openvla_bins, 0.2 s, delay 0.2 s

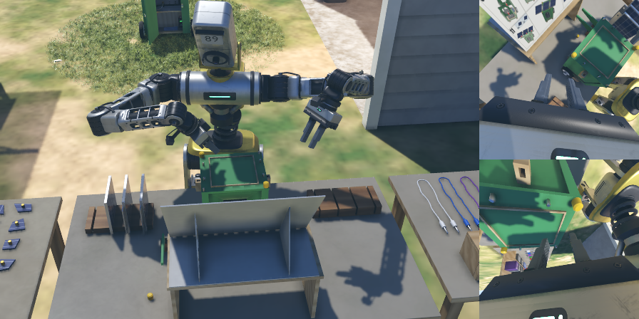R -93 -45 1752, 50 48 72, -48 -54 69, 40. L 215 -57 1602, -42 86 30, -55 -50 66, 30. Base. Camera 1334, 0 -80 -61

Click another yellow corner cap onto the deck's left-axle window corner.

128 128 128 128 128 128 93 128 128 128 128 128 128 69 134 128 136
